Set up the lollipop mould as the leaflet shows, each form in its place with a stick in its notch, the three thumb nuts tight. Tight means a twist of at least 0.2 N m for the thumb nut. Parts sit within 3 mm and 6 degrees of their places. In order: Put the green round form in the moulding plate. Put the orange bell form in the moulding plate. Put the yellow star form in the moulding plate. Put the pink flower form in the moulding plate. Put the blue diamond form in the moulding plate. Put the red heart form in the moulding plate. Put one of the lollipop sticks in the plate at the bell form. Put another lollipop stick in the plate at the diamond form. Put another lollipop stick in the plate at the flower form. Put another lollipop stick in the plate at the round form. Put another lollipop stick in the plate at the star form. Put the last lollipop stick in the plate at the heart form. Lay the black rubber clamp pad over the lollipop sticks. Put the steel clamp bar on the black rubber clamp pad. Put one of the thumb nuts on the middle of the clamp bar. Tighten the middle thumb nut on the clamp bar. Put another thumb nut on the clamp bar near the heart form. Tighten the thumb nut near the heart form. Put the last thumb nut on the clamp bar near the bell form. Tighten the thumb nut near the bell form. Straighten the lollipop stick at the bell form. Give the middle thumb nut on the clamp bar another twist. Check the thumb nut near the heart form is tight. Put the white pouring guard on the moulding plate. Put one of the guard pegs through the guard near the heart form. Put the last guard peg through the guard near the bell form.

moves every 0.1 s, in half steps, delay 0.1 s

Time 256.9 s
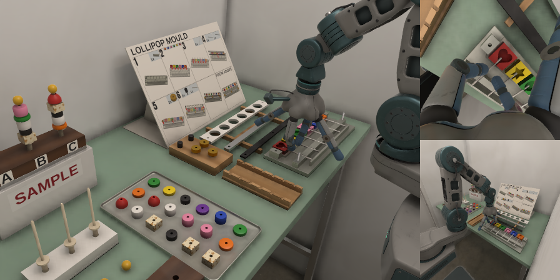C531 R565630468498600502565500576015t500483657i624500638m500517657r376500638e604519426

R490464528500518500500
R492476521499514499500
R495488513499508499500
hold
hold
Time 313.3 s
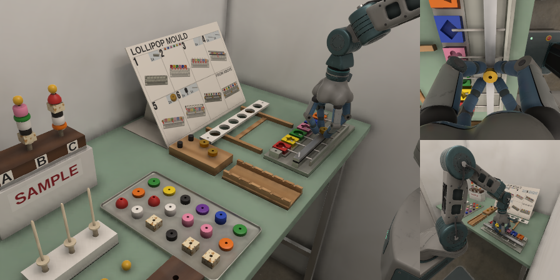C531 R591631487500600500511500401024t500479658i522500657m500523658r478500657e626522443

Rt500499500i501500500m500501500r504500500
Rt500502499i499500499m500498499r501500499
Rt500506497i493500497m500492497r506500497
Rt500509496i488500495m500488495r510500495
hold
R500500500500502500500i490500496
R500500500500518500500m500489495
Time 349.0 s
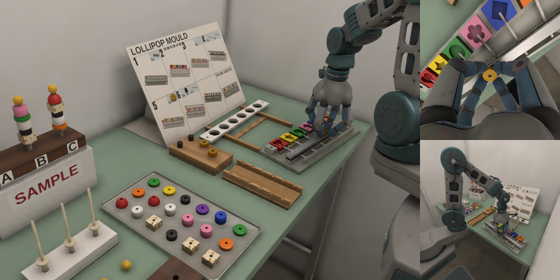C531 R591631487500600500576500435027t500477658i523500658m500523657r477500658e605520433

Ri506500500m500505501r494500500
Rt500497500r497500500
Ri501500500
Rt500501500
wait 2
R500500500500480500500
R500500500500460500500
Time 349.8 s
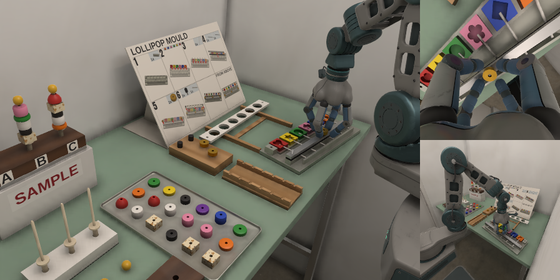C531 R591631487500600500578500437037t500472657i528500657m500528658r472500658e605520433

R500500500500446500500
R500500500500434500500
R500500500500420500500
R500500500500410500500e522500507
R500500500500402500500
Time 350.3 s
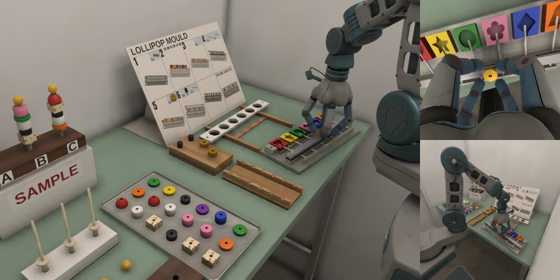C531 R590631487501600500600499493037t500472657i528500657m500528658r472500658e609520434

R503498500499394501500
R500498500499390501500
R500500500500390500500
R500502500500390500500
R500500500500390500500
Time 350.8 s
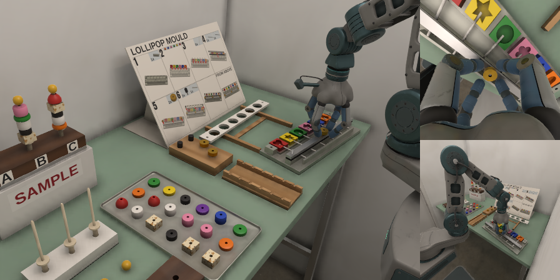C531 R591631487500600500568500573037t500472657i528500657m500528658r472500658e613520436

R500500500500390500500
R500500500499390501500
R500500500499390501500
R501500501500392500500
R500500500500392500500
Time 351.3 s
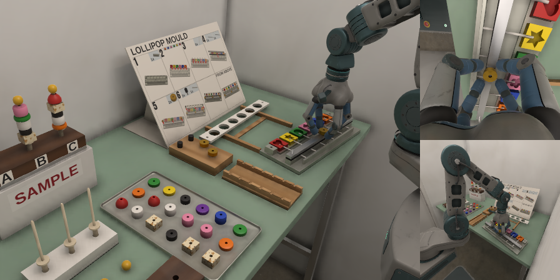C531 R591631487500600500463500593037t500472657i528500657m500528658r472500658e618520438

R499500499500390500500
R500500500500390500500
R500500500500390500500
R500500500500390500500
R500500500500390500500
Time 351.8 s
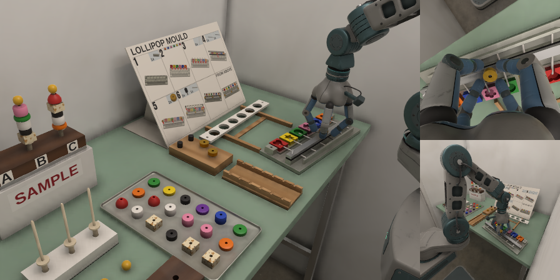C531 R591631487500600500404500527037t500472657i528500657m500528658r472500658e621521440

R500500500500390500500
R500500500500390500500
R500500500500392500500
R500498500500396500500
R500500500500408500500
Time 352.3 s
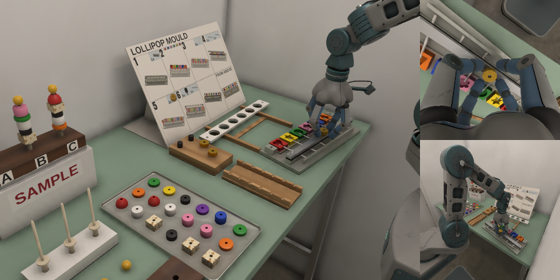C531 R590631487500600500427500432037t500472657i528500657m500528658r472500658e624521442

R500500500501424501500
R500500500501446501500
R500500500500466500500
R500500500500484500500
hold
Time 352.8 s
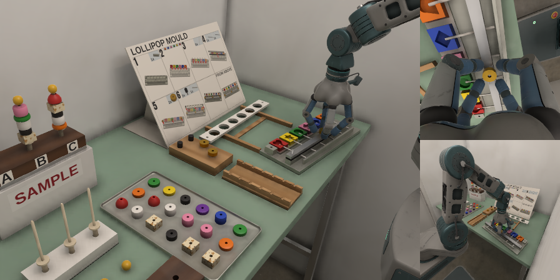C531 R590631487500600500482500402037t500472657i528500657m500528658r472500658e626522442

R500500500500500500500
hold
Rt500505500i495500500m500495500r505500500
hold
Rt500505500m500495500r505500500
